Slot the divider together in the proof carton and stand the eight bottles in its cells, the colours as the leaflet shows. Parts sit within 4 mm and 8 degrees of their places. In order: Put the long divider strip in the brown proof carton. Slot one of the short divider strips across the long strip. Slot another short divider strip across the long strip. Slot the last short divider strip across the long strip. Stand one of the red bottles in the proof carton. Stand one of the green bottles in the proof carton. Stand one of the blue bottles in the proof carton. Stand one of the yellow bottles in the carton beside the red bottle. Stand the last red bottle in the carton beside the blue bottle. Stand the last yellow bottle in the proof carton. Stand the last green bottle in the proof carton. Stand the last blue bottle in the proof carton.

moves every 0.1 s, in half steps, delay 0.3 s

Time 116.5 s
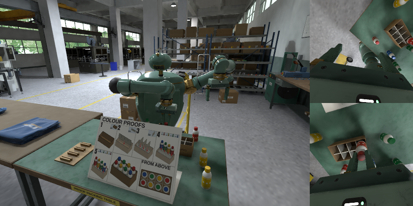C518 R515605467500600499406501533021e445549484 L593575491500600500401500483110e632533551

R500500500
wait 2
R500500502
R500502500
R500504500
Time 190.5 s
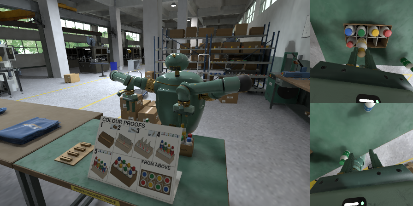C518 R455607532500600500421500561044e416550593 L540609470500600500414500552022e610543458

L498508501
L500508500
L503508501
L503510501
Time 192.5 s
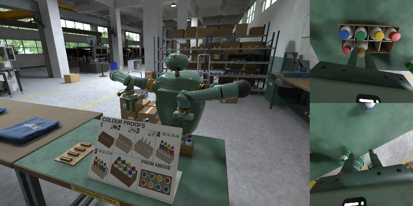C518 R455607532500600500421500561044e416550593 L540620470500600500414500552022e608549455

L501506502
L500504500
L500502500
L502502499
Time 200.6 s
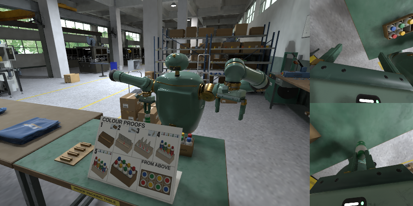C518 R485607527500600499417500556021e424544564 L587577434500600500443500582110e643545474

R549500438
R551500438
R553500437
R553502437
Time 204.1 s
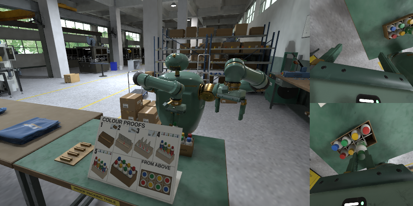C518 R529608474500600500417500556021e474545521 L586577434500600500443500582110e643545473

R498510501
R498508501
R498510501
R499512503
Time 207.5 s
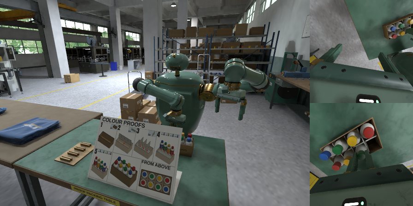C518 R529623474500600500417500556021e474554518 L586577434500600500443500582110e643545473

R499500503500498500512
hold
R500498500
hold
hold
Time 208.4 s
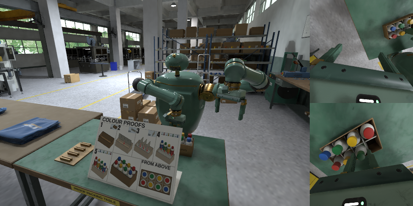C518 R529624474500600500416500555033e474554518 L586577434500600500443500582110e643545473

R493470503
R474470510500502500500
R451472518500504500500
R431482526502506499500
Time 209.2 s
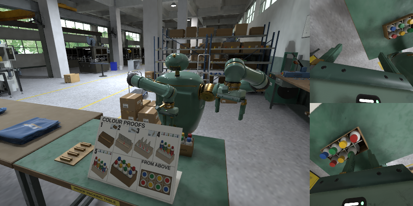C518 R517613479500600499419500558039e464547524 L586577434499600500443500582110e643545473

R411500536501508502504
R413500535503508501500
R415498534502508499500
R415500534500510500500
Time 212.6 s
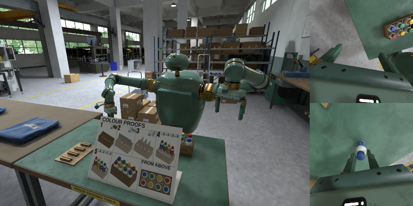C518 R422624516500600499437501578029e415556586 L586577434500600500443500582110e643545473

R500500500500500500496
R500500500
R500500500500500500496
hold
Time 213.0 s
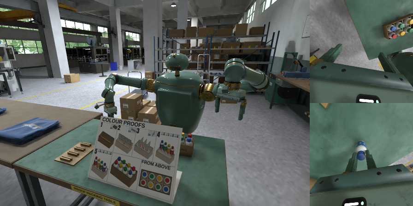C518 R422624516500600499437501578022e415556587 L586577434500600500443500582110e643545473

R501500502500500500496
R501500502500500500505
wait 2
R501486502
R501472502
R503454501
R503442501
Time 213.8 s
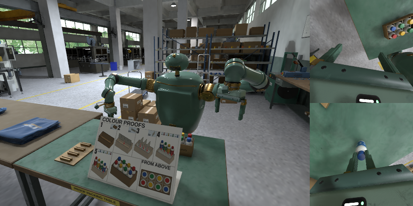C518 R422624516500600499437500578021e415556586 L586577434500600500443500582110e643545473

R500428500
R502420499500500500500
R524434491
R548452480
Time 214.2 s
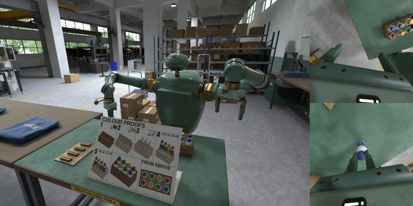C518 R422615516500600499437501578021e416552588 L586577434500600500443500582110e643545473

R565474473500498500500
R575492472500496500500
R577500473500494500500e513484456
R577500473499492498500
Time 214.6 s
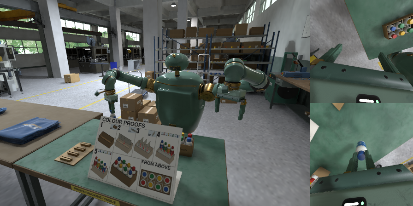C518 R427601514500600499437501578021e418545585 L586576434500600500443500582110e643545473

R576498474499492498500
R576498473499490498500
R577498471499490498500
R579498470499492498500
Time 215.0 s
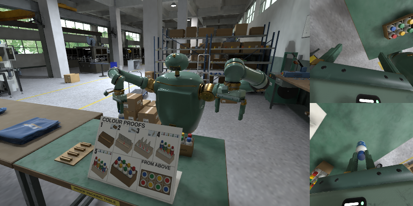C518 R444600507499600499434500575021e421542576 L586577434500600500443500582110e643545473

R578498468498492501500
R579500470498492501500
R579502472499492498500
R576502474499492498500
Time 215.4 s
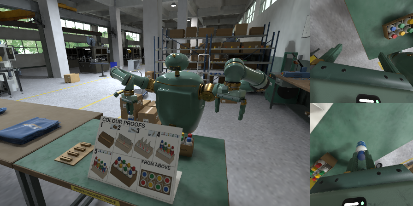C518 R461600501500600500429500570021e426540564 L586577434500600500443500582110e643545473

R577504471499490498500
R577504471500490500500
R575502472500492500500
R572500470499492498500
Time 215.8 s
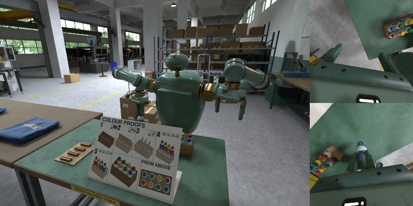C518 R478600495500600499425500566021e434539551 L586577434500600500443500582110e643545473

R572498470499492498500
R576498469498492501500
R578496468498492501500
R576496469497494499500
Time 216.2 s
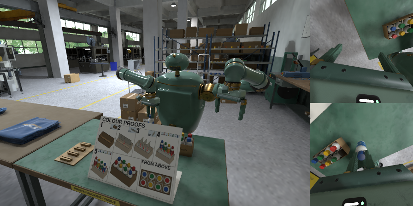C518 R494601488500600500420500560021e444539539 L587577434500600500443500582110e643545473

R567504473
R553514476
R531520486
R513522495500500500500
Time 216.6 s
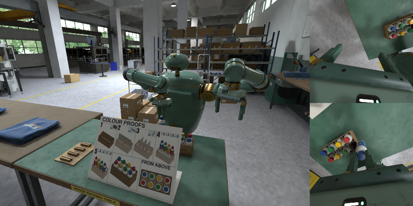C518 R511600481500600500417500556021e458539530 L587577434500600500443500582110e643545473

R503514501
hold
hold
hold
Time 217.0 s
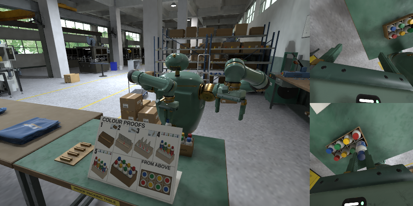C518 R519605477500600499417500556021e465542525 L587577434500600500443500582110e643545473

hold
R496500501
hold
R499502503
hold
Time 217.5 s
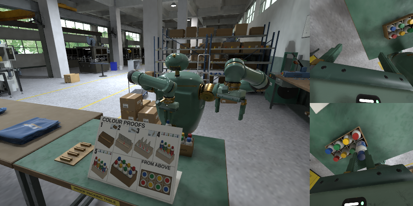C518 R519605478500600499417500556021e465542525 L586577434500600500443500582110e643545473

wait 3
R501500502
R501502502
R501506502
R501506502
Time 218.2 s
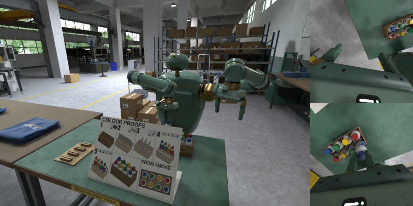C518 R519606478500600499417500556021e465543525 L586577434500600500443500582110e643545473

R501506502
R501508502
R499508503
R499508503
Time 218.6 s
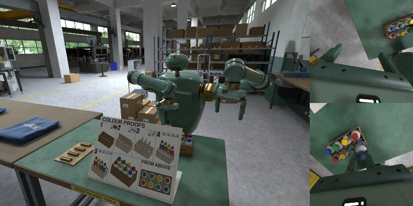C518 R519607478500600499417500556021e464543525 L586577434500600500443500582110e643545473

R501510502
R501510502
R501510502
R501508502
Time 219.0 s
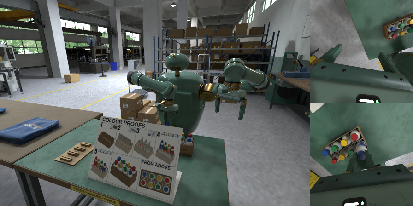C518 R519609478500600499417500556021e464544525 L586577434500600500443500582110e643545473

R501508502
R501508502
R500510500
R500510500
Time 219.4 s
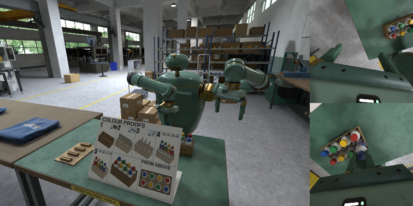C518 R519611478500600499417500556021e464546524 L586577434500600500443500582110e643545473

R500508500
R500508500
R502510499
R503510501
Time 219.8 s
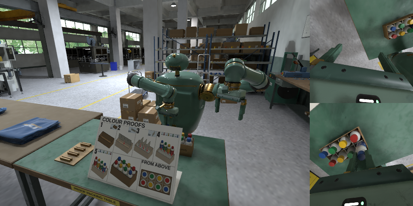C518 R519614478500600499417500556021e464547524 L586577434500600500443500582110e643545473

R501508502
R499508503
R499510503
R498510501
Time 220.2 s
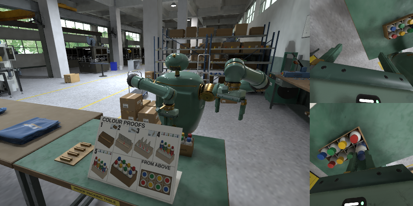C518 R519616478500600499417500556021e464548523 L586577434500600500443500582110e643545473

R498510501
R498508501
R499508503
R499508503
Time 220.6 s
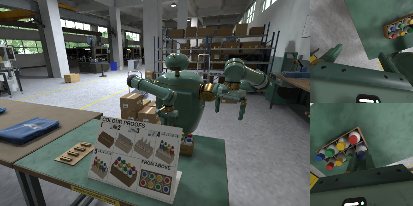C518 R519618478500600499417500556021e464549523 L586577434500600500443500582110e643545473

R499510503
R501510502
R501508502
R501506502
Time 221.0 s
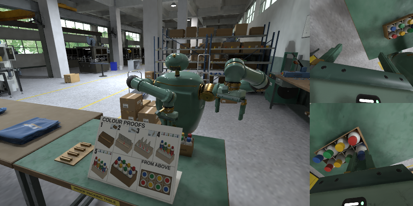C518 R519620478500600499417501556021e463551523 L587577434500600500443500582110e643545473

R501506502
R501504502
R500502500
R500502500
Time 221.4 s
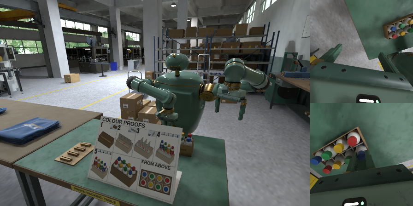C518 R519622478500600499417500556021e463552522 L586577434500600500443500582110e643545473

R501504502
R501504502
R501498502
hold
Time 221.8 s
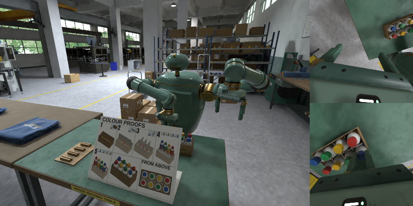C518 R519623478500600499417500556021e463552522 L586577434500600500443500582110e643545473

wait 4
R500500500500500500514
R500500500500500500512
hold
hold
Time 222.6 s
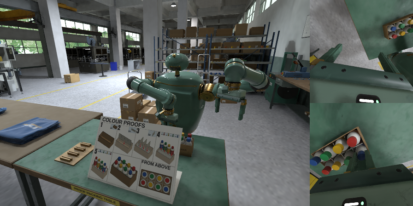C518 R519623478500600499417500556021e463552522 L586577434500600500443500582110e643545473

hold
R501490502
R501476502
R500470500500500500503
R500468500
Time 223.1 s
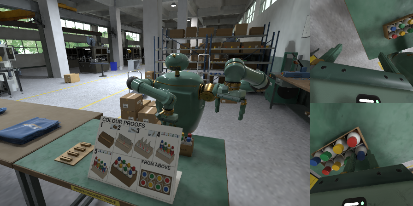C518 R519624478500600499417500556033e463553522 L586577434500600500443500582110e643545473

R497460503
R495446504500500500510
R481434507500496500500
R461432510500488500518
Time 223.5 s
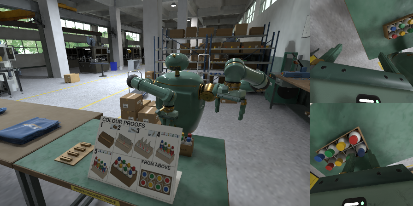C518 R519618478500600499417500556036e463549523 L586577434500600500443500582110e643545473

R446436516500484500500
R437442520500482500518
R432446519500482500500
R429450521503482501519
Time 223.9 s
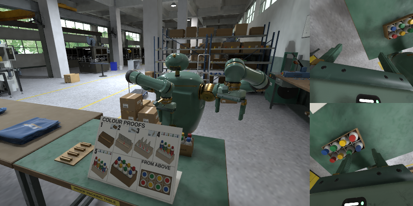C518 R514604479500600499415501552064e460541528 L587577434499600500443500582110e643545473

R429450521503482501500
R431446520500482500508
R437448520500482500500
R443454519501484502500
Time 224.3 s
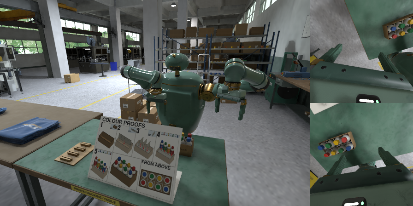C518 R500592484500600499408501540101e451534537 L586577434499600500443500582110e643545473

R454466515501488502500
R468480512501492502500
R481490507
R493496503
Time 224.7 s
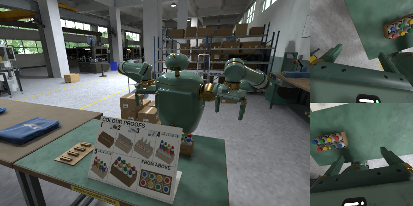C518 R485581488501600499404501527109e444529547 L586577434499600500443500582110e643545473

hold
hold
hold
hold
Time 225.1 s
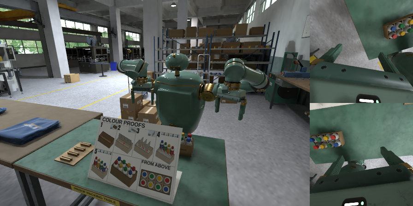C518 R481578489500600499403501524109e442528551 L586577434500600500443500582110e643545473

hold
hold
hold
hold
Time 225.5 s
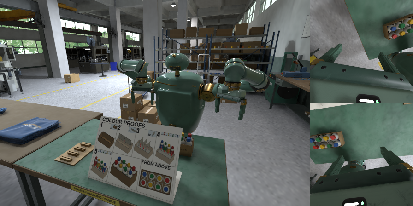C518 R481578489500600499403500524109e442528550 L586577434500600500443500582110e643545473

hold
hold
hold
hold
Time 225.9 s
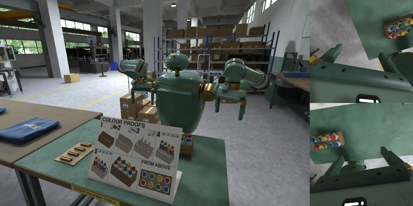C518 R481578489500600499403500524109e442528550 L586577434500600500443500582110e643545473

done
